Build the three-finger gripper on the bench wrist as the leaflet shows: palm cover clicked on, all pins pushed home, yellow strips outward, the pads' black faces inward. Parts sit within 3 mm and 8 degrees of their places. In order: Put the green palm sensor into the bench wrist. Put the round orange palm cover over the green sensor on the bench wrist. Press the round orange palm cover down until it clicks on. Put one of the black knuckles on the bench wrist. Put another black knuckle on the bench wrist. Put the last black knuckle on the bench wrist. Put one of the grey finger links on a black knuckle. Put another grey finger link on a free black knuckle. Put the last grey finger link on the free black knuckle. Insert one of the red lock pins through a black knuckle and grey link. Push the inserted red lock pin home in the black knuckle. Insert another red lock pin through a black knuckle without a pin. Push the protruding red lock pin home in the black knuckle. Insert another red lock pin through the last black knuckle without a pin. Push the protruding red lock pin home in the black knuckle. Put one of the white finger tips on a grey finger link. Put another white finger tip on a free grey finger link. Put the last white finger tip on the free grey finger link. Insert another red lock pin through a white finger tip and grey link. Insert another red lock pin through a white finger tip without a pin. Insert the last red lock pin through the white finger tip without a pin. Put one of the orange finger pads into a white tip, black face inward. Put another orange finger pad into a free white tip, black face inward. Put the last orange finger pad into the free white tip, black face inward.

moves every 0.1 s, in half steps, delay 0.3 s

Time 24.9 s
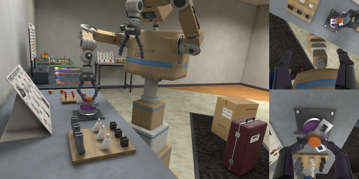C514 R439580496509597479591500541039t500473645i500528646e420488558 L497513488500600500421500561126t500575646i500426647e552441483

R503494501
R503488501
R502478499t500499500
R502472499i500500501
R510474504t500499501
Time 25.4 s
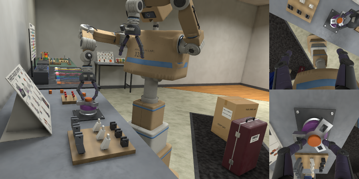C514 R439579496509597479591500541045t500470645i500531646e420488558 L497513488500600500421500561126t500575646i500426647e552441483

R524484512t500499501
R532494515
R536500516
R529506512
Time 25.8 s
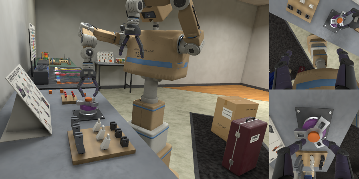C514 R441575497509597479591500541047t500469646i500532647e420485559 L497513488500600500421500561126t500575646i500426647e552441483

R513510506
R503510501
R501510502
R503510503t500499500
